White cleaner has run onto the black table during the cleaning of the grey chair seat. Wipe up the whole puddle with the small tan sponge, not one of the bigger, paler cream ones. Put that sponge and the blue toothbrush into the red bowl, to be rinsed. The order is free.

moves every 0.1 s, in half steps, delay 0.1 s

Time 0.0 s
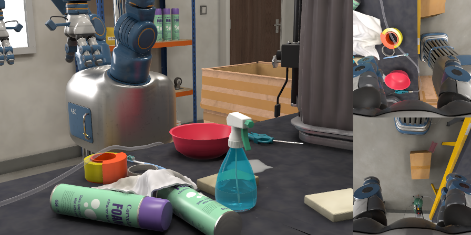C513 R356532620502600500562499422115t500428616i515570617m485570617e371448689 L433530567506600501439503579114t500572616i515429617m485429617e477439621

hold
Lt500501499i500499499m500499499
Lt500507496i500493496m500493496
Lt500514490i500485491m500485491
Lt500517486i500482487m500482487
Lt500514488i500485488m500485488
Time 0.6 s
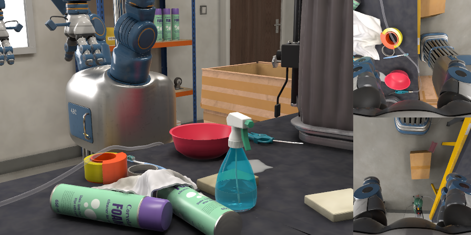C513 R356532620502600500562499422115t500428616i515570617m485570617e371448689 L433530567506600501439503579114t500580611i515421613m485421613e477439621

hold
hold
Lt500502498
Lt500500501i500497497m500497497
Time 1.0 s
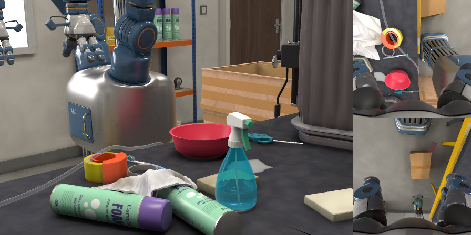C513 R356532620502600500562499422115t500428616i515570617m485570617e371448689 L433530567506600501439503579114t500591601i515412606m485412606e477439621

L512504496500494500500
L530512486500486500500t500496504i500500499m500500499
L548520476500476500500t500499501i500498498m500498498
L560526469500468500500t500496504i500501501m500501501
